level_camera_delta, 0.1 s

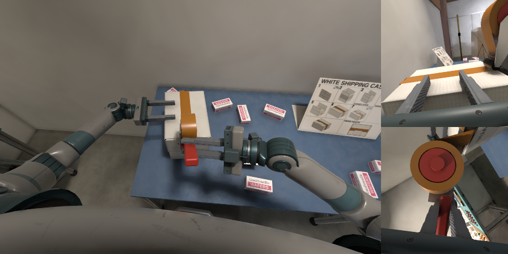R -14 469 226, -94 25 22, 4 75 -66, 22. L -82 616 478, 100 2 7, 7 0 -100, 70. Base. Head 8 58. Camera 1627, 0 85 53, 100 0 0

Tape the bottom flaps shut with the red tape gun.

R499513485505501500490 L500507500500500501500 B500500500
